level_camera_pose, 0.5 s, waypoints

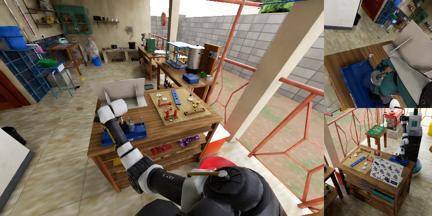R -287 527 477, 0 100 0, -73 0 68, 41, tips 15 17 125, 24 73 126, 6 73 126, -10 43 56, -22 41 51. Base. Head -40 36. Camera 1432, 2 62 79, 100 -4 0
R428632369500600500427500568041t500500500i500500500m500500500r500500500l500500500 B500500500 E500500

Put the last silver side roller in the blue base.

R428632369500600500427500569061t500491500i499511500m500511500r500500503l500500503
